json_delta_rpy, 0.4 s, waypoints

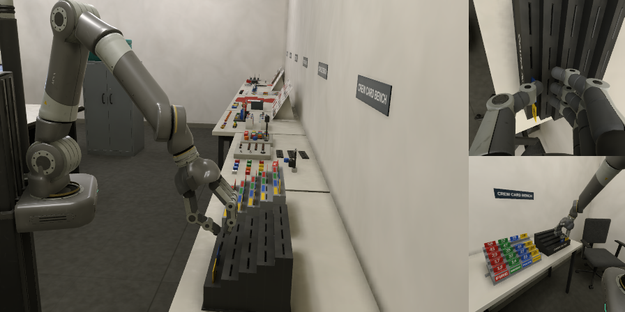R 478 -334 136, 43 -15 -89, 84 -30 45, 12, tips 0 -19 176, 30 16 178, 0 16 178, -30 16 178. Base. Camera 248 -1273 567, 26 93 -26, 97 -26 2

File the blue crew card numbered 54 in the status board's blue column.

{"arm": {"position": {"x": -15.5, "y": -32.9, "z": -33.1}, "rotation": {"roll": -0.4, "pitch": 0.0, "yaw": 0.0}, "thumb": {"thumb_x": 0.0, "thumb_y": -0.3, "thumb_z": -0.1}, "index": {"index_x": 0.0, "index_y": 0.1, "index_z": 0.0}, "middle": {"middle_x": 0.0, "middle_y": 0.1, "middle_z": 0.0}, "ring": {"ring_x": 0.0, "ring_y": 0.1, "ring_z": 0.0}}}
